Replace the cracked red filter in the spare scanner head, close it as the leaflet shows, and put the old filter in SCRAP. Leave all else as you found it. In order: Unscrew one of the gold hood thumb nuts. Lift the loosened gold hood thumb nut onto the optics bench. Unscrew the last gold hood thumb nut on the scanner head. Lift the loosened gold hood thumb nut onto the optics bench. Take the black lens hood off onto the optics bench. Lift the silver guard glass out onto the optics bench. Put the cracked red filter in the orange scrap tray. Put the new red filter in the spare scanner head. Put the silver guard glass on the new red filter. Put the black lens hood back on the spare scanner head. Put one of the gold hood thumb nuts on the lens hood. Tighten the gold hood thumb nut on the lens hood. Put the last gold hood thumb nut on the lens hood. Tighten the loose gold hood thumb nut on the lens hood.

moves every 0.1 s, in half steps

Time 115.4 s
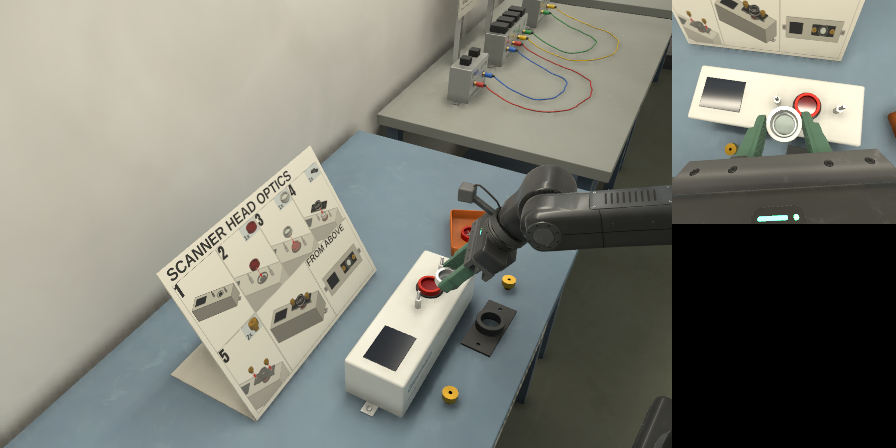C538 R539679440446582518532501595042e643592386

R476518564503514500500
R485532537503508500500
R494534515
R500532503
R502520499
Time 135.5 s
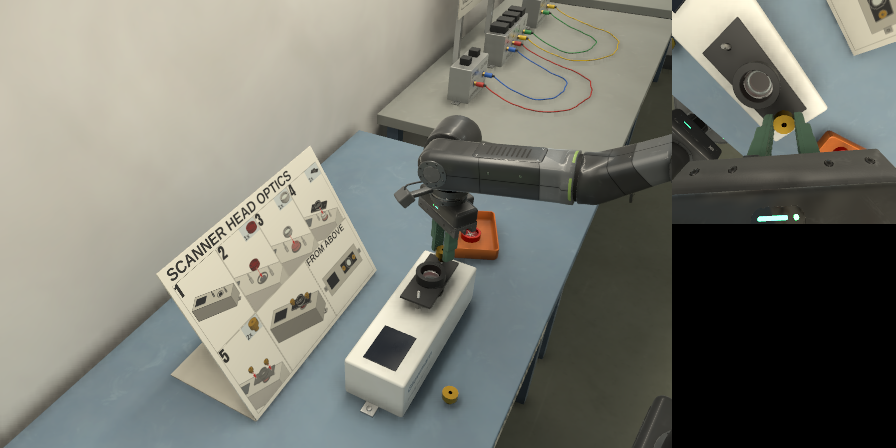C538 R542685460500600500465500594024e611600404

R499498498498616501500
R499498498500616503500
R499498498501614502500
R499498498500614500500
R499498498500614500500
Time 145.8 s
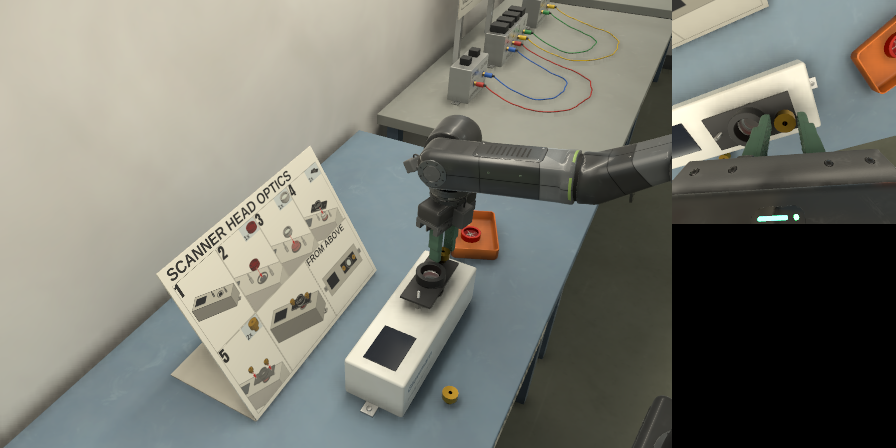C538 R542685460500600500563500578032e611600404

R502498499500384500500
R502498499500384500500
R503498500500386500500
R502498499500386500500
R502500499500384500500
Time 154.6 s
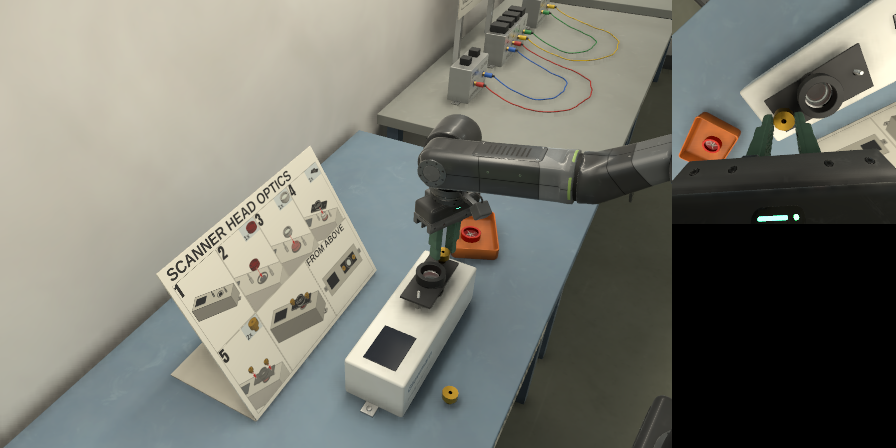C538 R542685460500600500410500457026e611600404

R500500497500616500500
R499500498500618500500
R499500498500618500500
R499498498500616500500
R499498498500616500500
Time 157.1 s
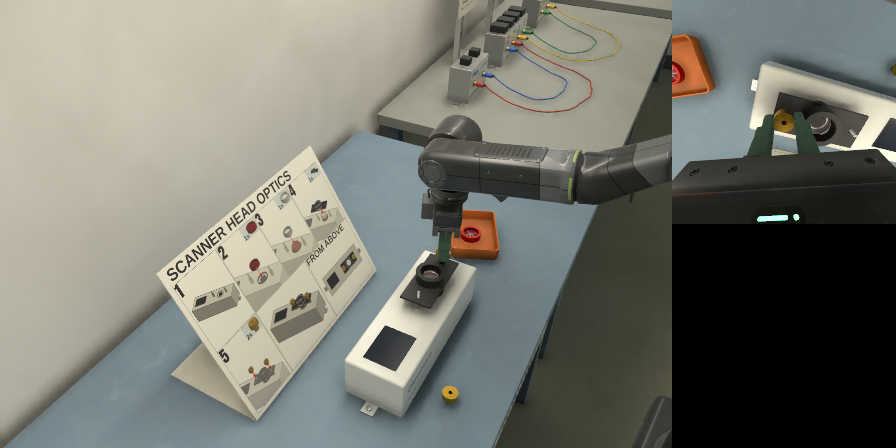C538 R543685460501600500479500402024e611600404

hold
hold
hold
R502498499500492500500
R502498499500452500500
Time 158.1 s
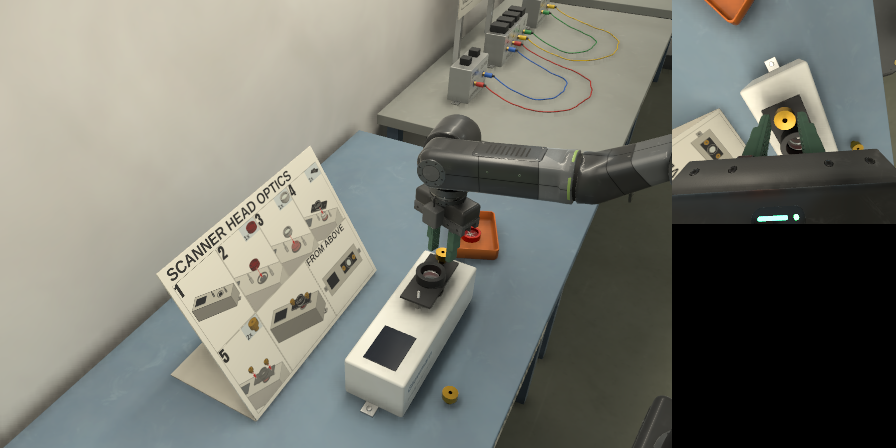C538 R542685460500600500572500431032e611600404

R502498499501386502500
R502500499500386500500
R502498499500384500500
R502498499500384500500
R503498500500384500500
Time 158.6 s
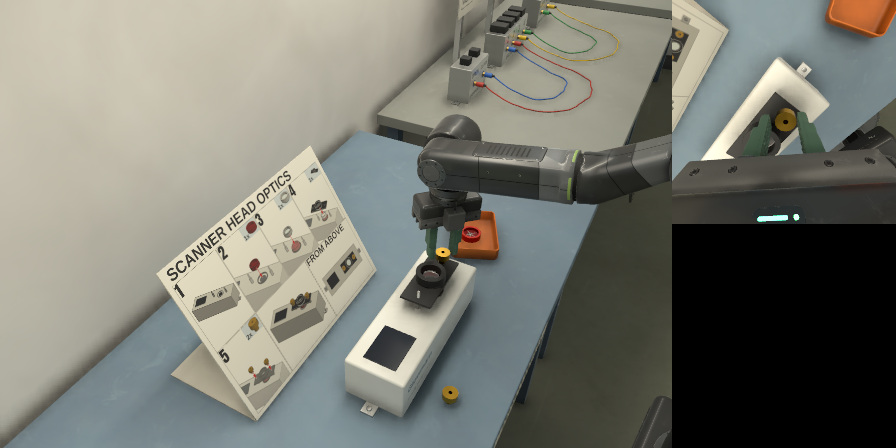C538 R542685460500600500594500534032e611600404

R502500499500384500500
R502500499500386500500
R503498498500386500500
R502498499500384500500
R502498499500384500500
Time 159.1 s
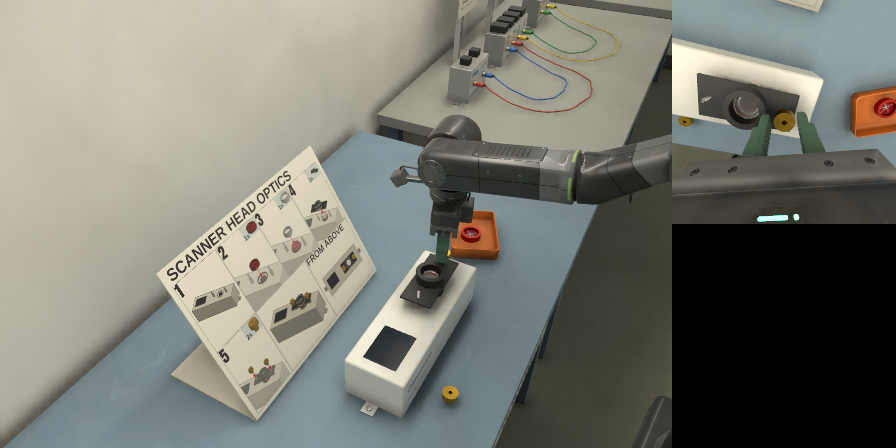C538 R542685460500600500512500599032e611600404

R502498499500384500500
R502498499500386500500
R502498499500386500500
R503500500501384502500
R503498500501384502500
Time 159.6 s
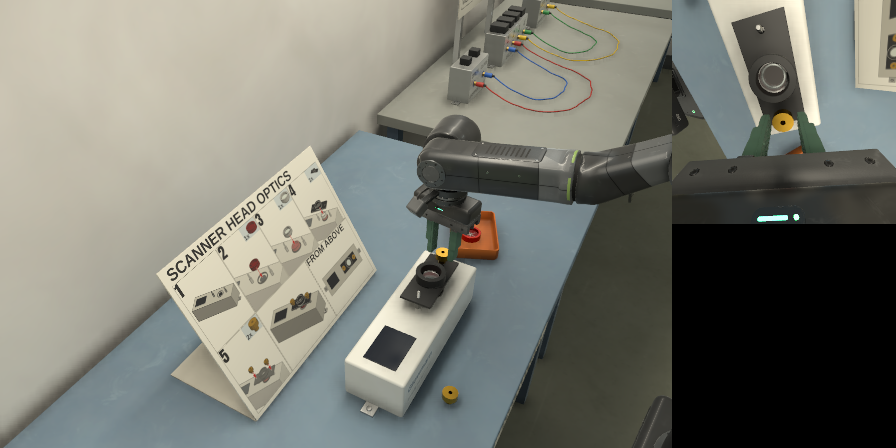C538 R542685460500600500416500555032e611600404

R502498499500384500500
R502498499500384500500
R502498499500394500468
R502498499500434500500
hold
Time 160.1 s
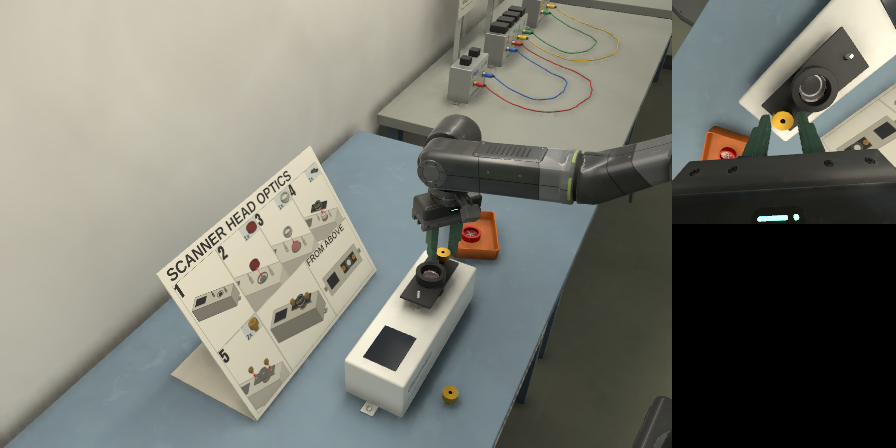C538 R542685460500600500407500464031e611600404

hold
hold
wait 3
R499498498500546503500
R499498498501594502500
R499498498500610500500
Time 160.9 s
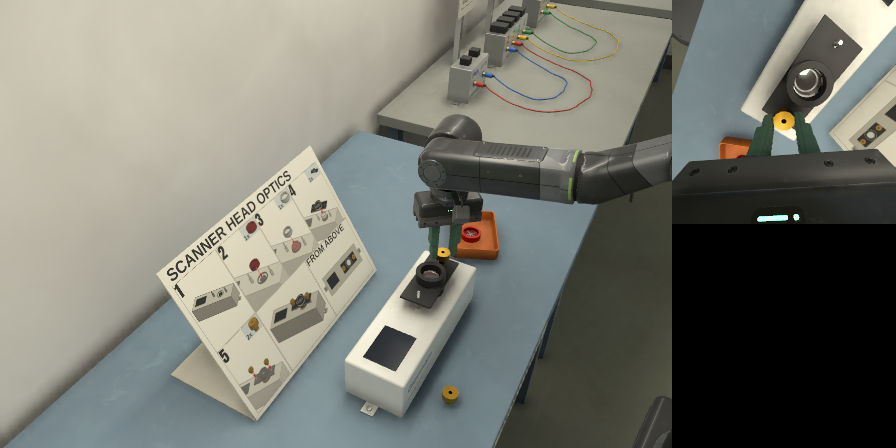C538 R543685460500600500400500496025e611600404

R499498498500610500500
R499498498500610500500
R499498498501612502500
R499498498501612502500
R499498498501610502500
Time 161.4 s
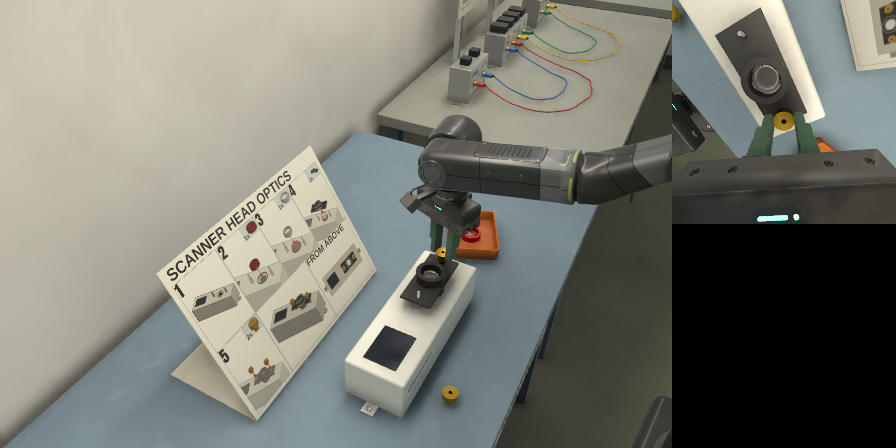C538 R543685460500600500446500584025e611600404

R499498498498610501500
R500498500498612501500
R500498500500610500500
R500498500500610500500
R500498500500610500500
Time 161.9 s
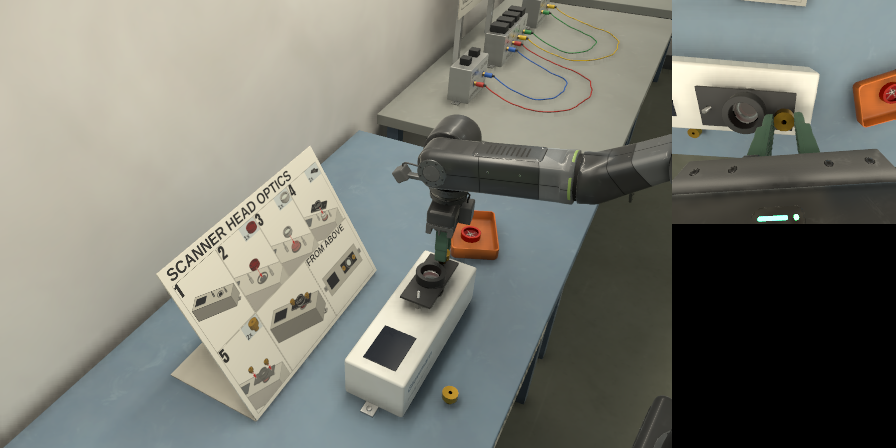C538 R542685460500600500547500588024e611600404

R499498498501610502500
R499498498501610502500
R499498498500610500500
R499498498500610500500
R499498498500608500500
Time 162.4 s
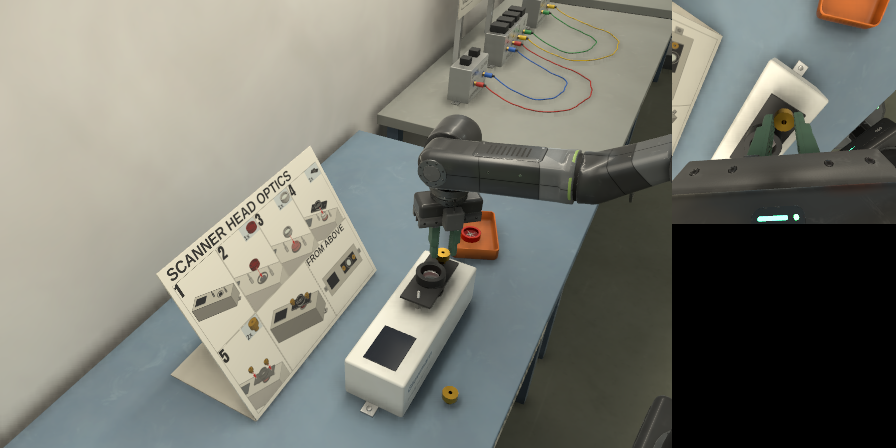C538 R543685460500600500600500504024e611600404

R499498498500608500500
R499498498501610502500
R499498498501610502500
R499498498501602502500
R499498498501564502500
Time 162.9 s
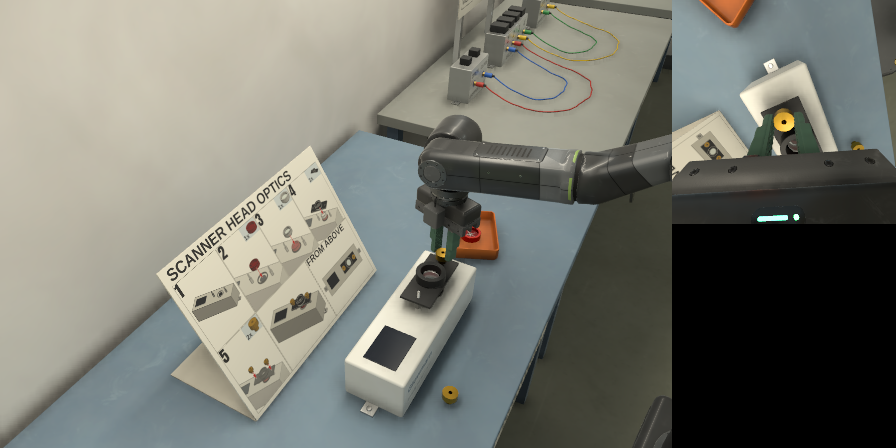C538 R543685460500600500556500417024e611600404

hold
hold
hold
R497498500501540502500
R497498500501572502500
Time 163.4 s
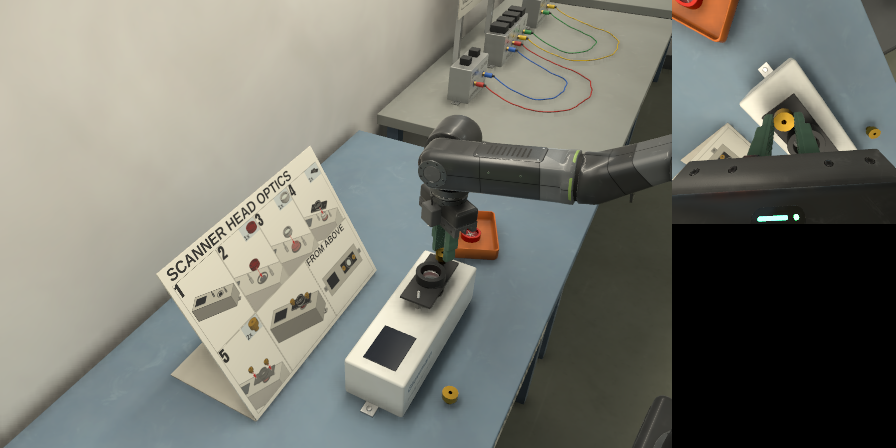C538 R543685460501600500536500407024e611600404

R497498500501552502500
hold
hold
hold
R497498500501538502500
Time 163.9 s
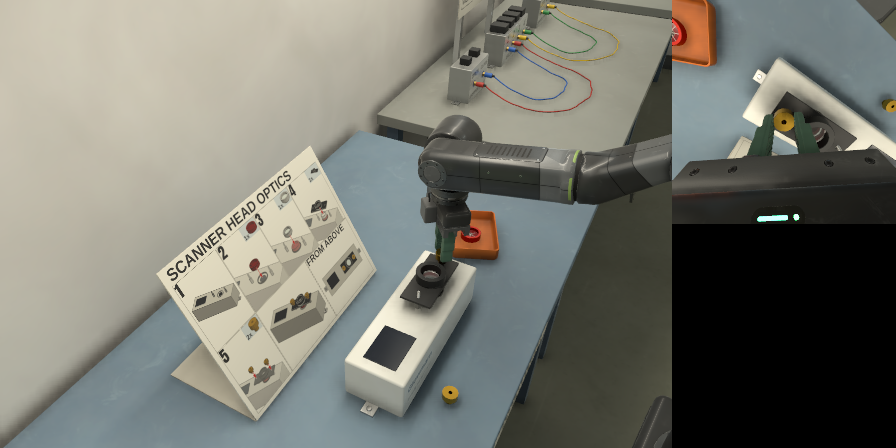C538 R543685460500600500514500401024e611600404

R497498500501572502500
R497498500501552502500
hold
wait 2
R502500499500500500500
hold
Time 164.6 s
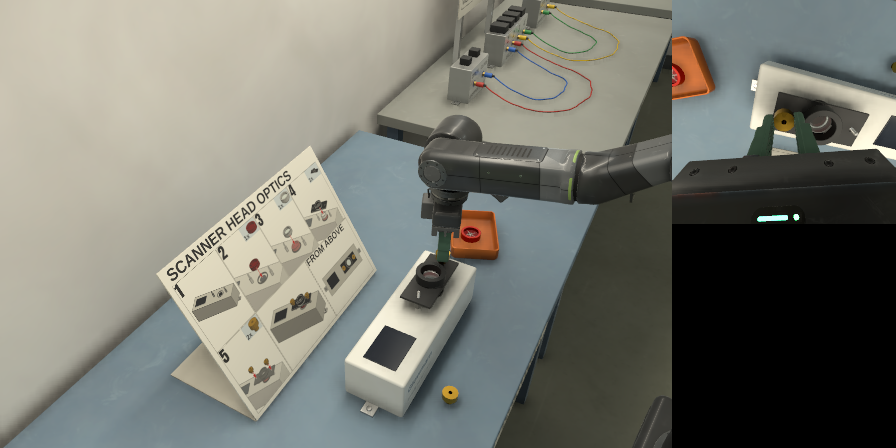C538 R543685460500600500480500402024e611600404

hold
hold
R502498499
hold
hold
hold
R502498499500500500510
R502498499500500500508
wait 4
R502498499501490502500
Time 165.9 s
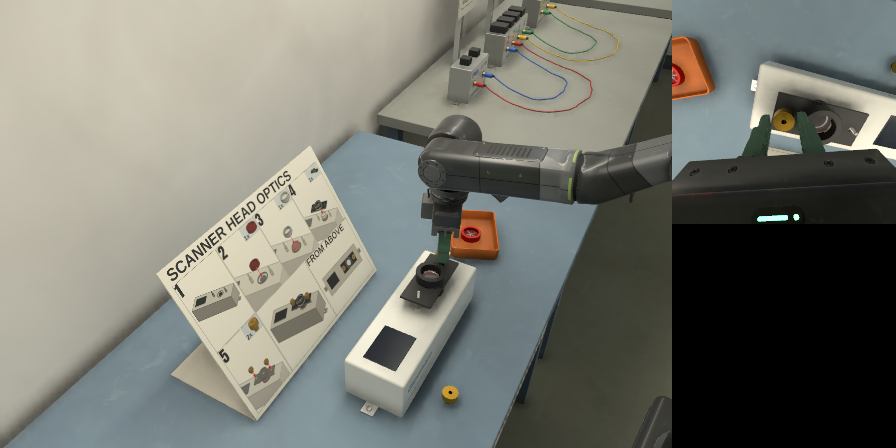C538 R543685460501600500480500402032e611600404

R500498500501448502500
R498498501500404500500
R500498500500388500500
R502498499500386500500
R502498499500386500500
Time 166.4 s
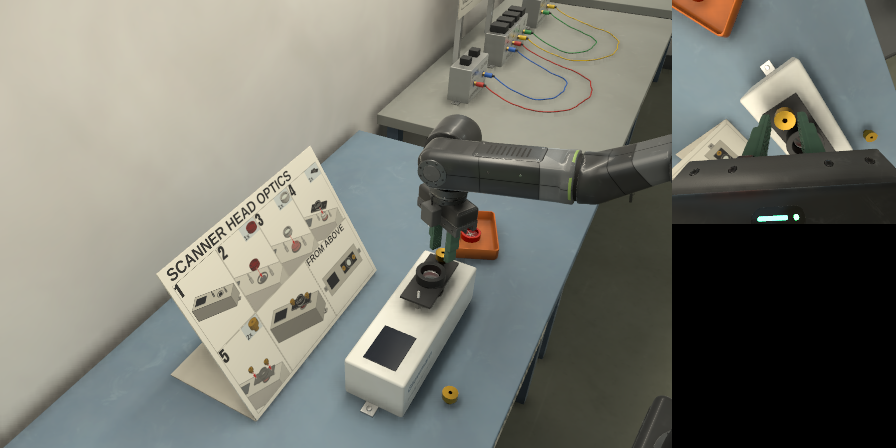C538 R542685460500600500558500419032e611600404

R502500499500386500500
R502500499500386500500
R502498499500386500500
R502498499500386500500
R502498499500396500468
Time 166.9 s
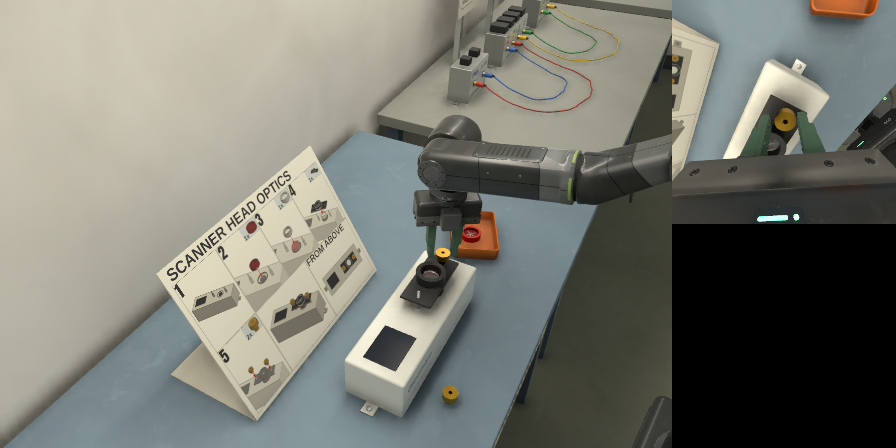C538 R542685460500600500599500514032e611600404

R502498499500438500500
hold
R502498499500498500500
hold
hold
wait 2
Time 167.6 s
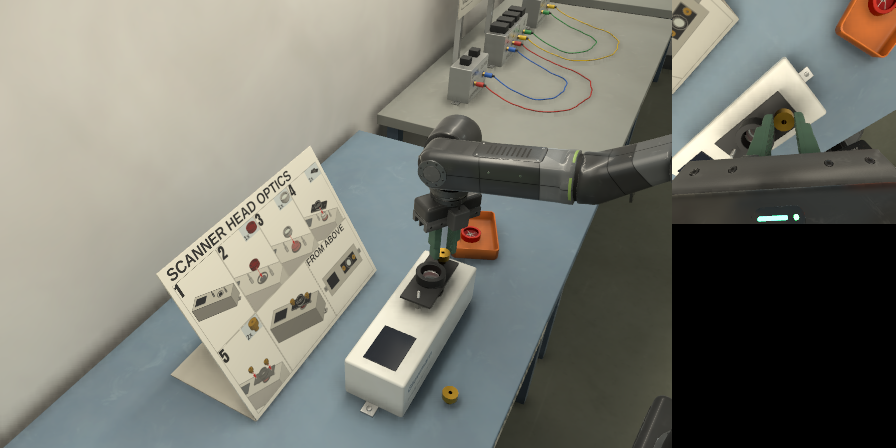C538 R542685460500600500591500541025e611600404

R499498498498540501500
R499498498498572501500
R499498498501552502500
hold
hold
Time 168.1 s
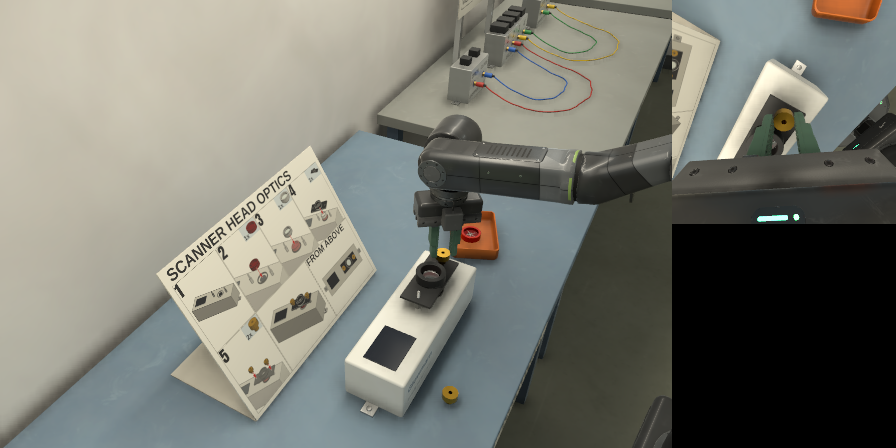C538 R543685460500600500600500508025e611600404

R499498498498502501500
hold
hold
R499498498501540502500
R499498498501572502500
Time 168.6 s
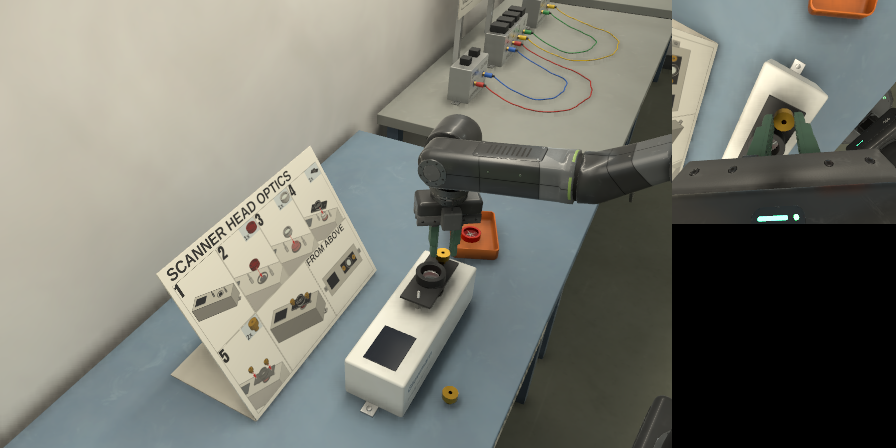C538 R543685460500600500600500496025e611600404

R499498498500552500500
R499498498500520500500
hold
hold
R499498498500540503500
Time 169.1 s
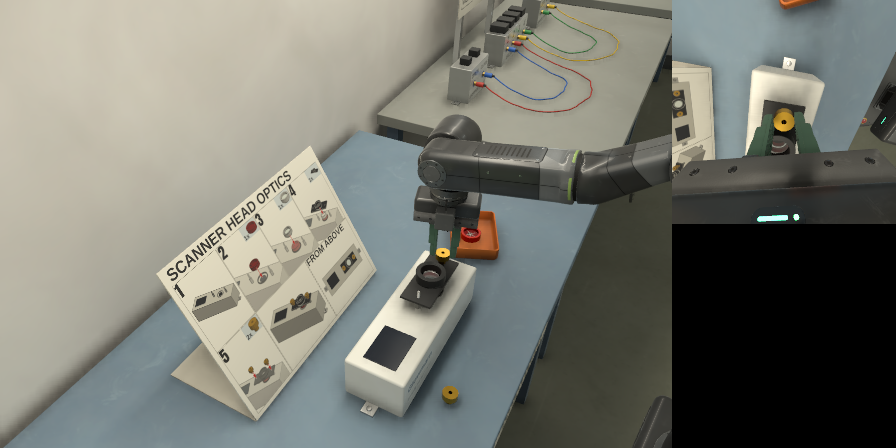C538 R543685460501600500596499473025e611600404

R499498498500572503500
R499498498500552500500
R499498498500520500500
hold
hold
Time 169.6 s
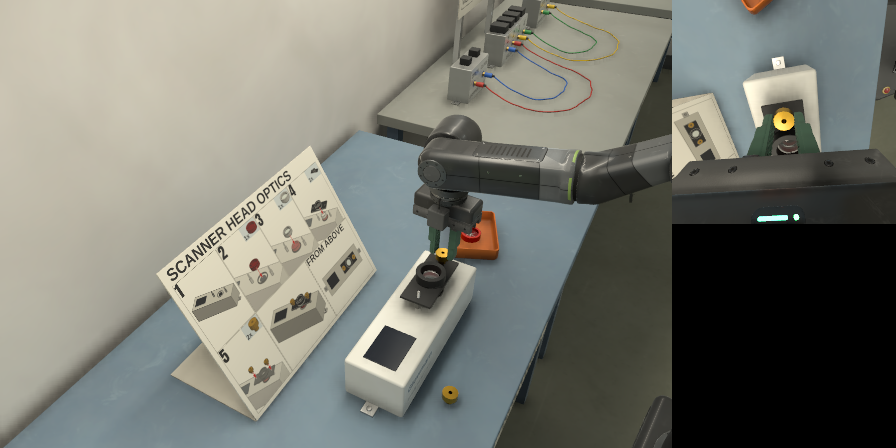C538 R543685460500600500581500441024e611600404

R500498500501540502500
R500498500501572502500
R500498500500552500500
hold
hold
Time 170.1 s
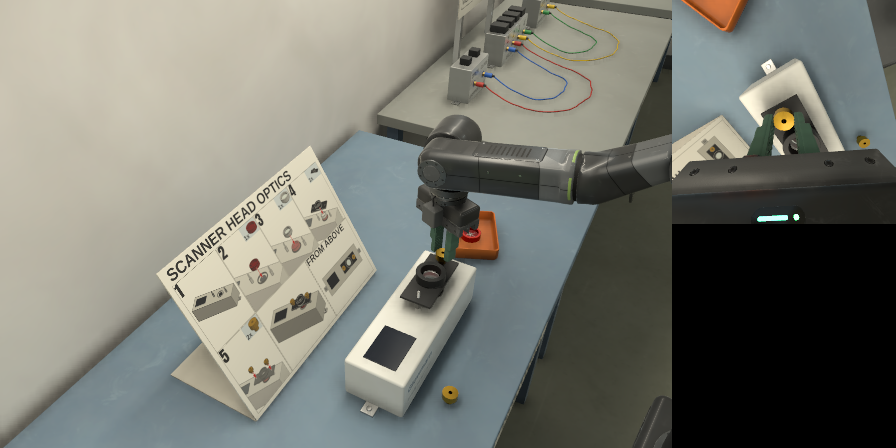C538 R543685460500600500556499417024e611600404

hold
R500498500501540502500
R500498500501572502500
R500498500501550502500
R500498500501516502500
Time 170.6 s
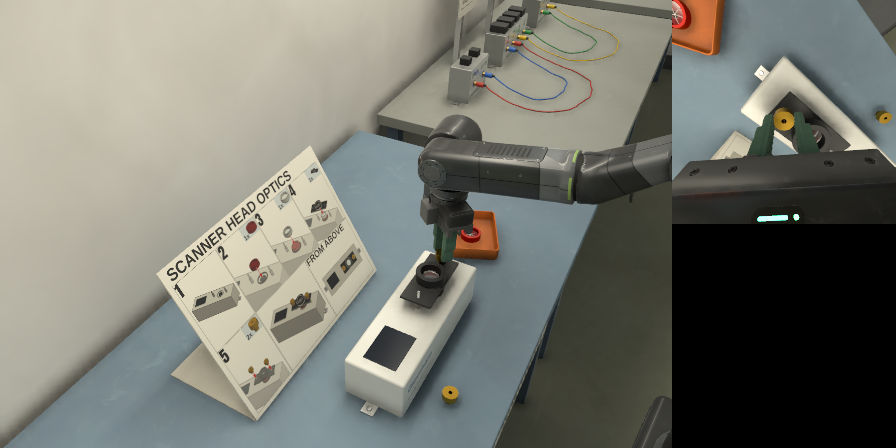C538 R543685460500600500525500403024e611600404

hold
hold
R500498500500538500500
R500498500500570500500
R500498500501550502500
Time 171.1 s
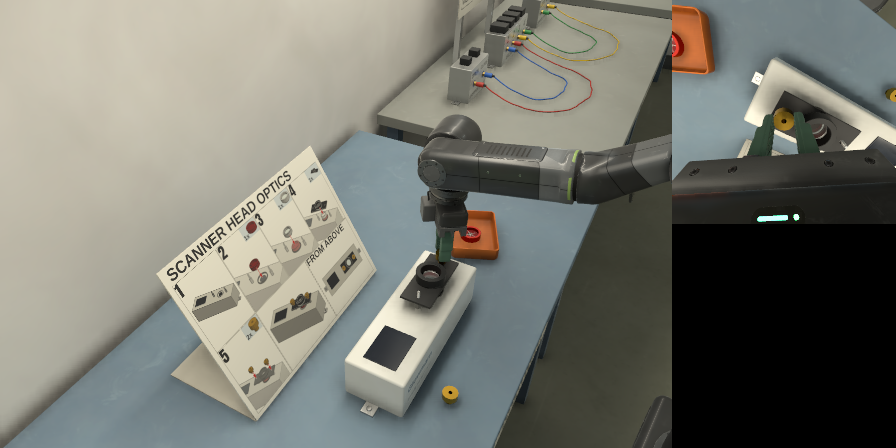C538 R543685460500600499497499400024e611600404

R500498500501518502500
hold
hold
R500498500500498500510
R500498500500498500508
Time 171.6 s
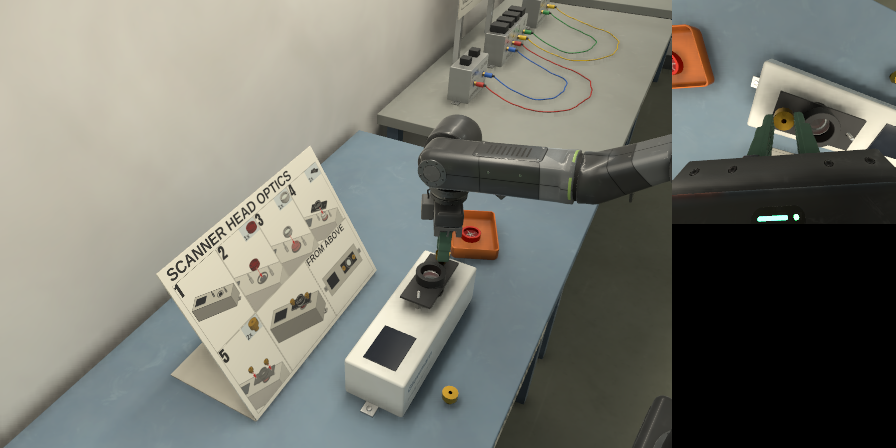C538 R543685460500600499489499401024e611600404

hold
hold
R502498499500492500500
R502498499500452500500
R502500499501408502500
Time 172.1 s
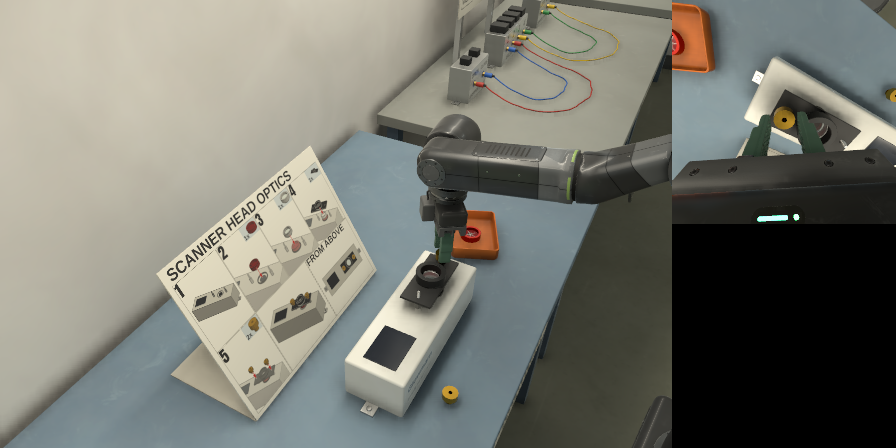C538 R542685460500600500515500401032e611600404

R502500499501388502500
R502498499500386500500
R502498499500386500500
R502498499500386500500
R502498499500386500500
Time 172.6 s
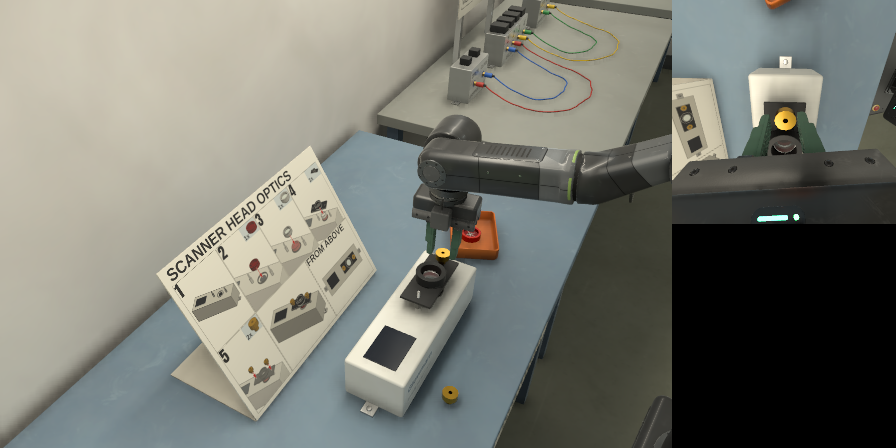C538 R542685460500600500595500468032e611600404

R502498499500386500500
R502498499500384500500
R503498500500392500468
R503500500500434500500
R502500499
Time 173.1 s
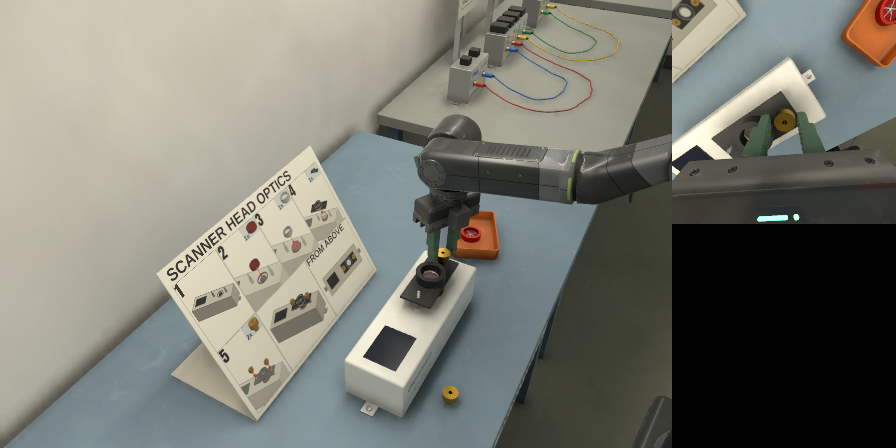C538 R542685460500600500587500550032e611600404

R502498499500498500500
hold
hold
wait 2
R500498497500538500500
R500498497500572500500
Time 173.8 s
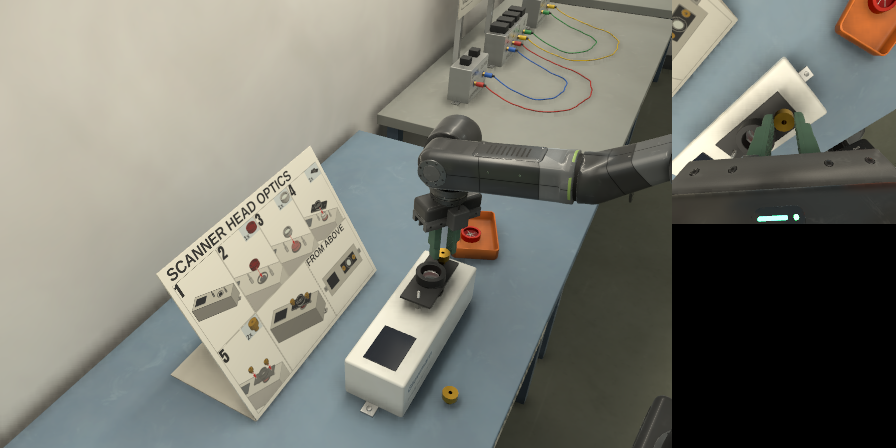C538 R542685460500600500595500532025e611600404

R500498497500552500500
R500498497500518500500
hold
R499498498500502500500
hold
R499498498500508500500
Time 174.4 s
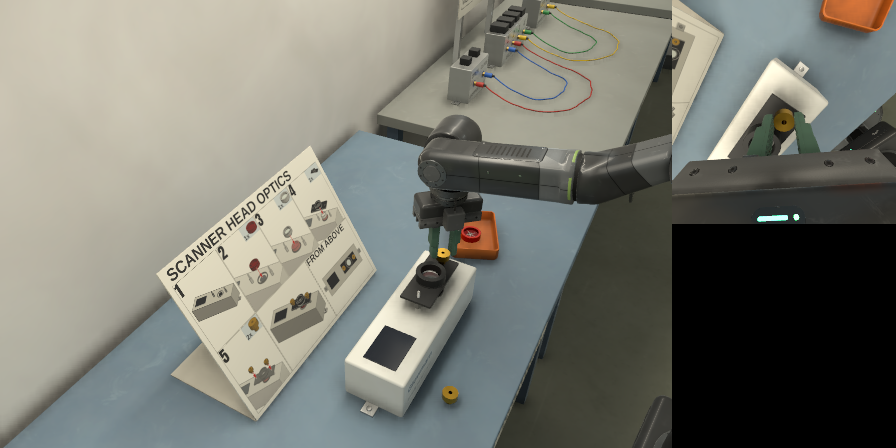C538 R543685460500600500599500517025e611600404

R499498498500540500500
R499498498500568500500
R499498498500550500500
hold
R498498497501504502500
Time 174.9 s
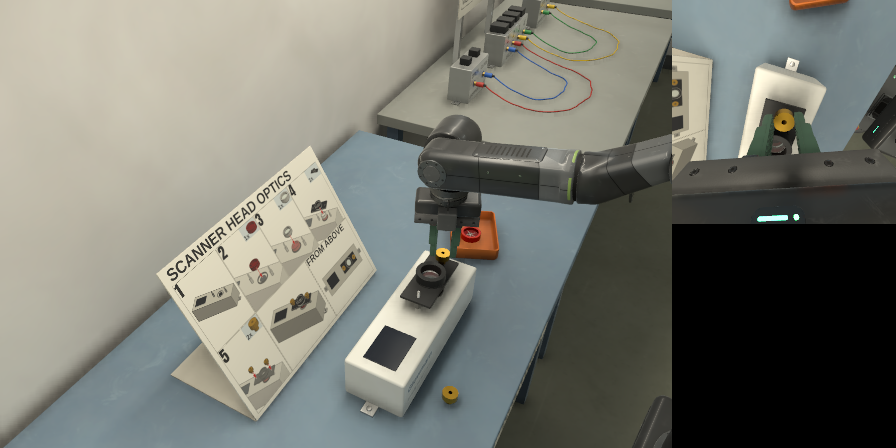C538 R543685460501600500599499483025e611600404

hold
hold
R499498498498540501500
R499498498498572501500
R499498498498552501500
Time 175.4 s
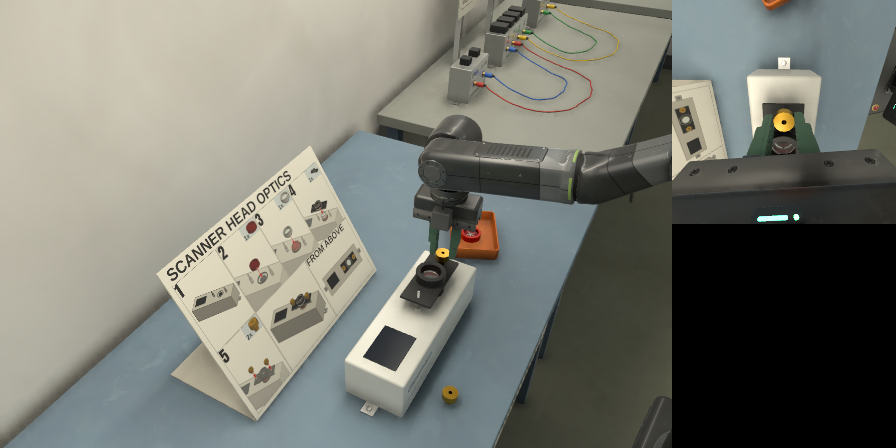C538 R543685460500600500588500453025e611600404

R498498497500520500500
hold
hold
R498498497500540503500
R498498497500572503500
